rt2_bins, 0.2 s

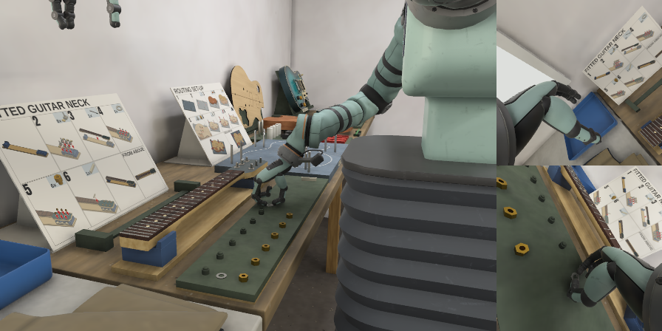R 346 -133 -2, 0 0 -100, 89 46 0, 5, tips 15 25 91, 15 49 92, 5 37 58. L 501 254 389, 0 0 -100, -100 0 0, 70, tips 12 2 105, 18 -80 105, 3 -81 105. Base. Camera 77 774 329, 32 -92 -24, -94 -33 0

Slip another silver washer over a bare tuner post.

0 128 128 128 128 128 128 255 128 128 128 128 128 128 128 128 127 128 128 128 128 128 128 34 128 128 128 128 128 128 128 128 128 128 128 128
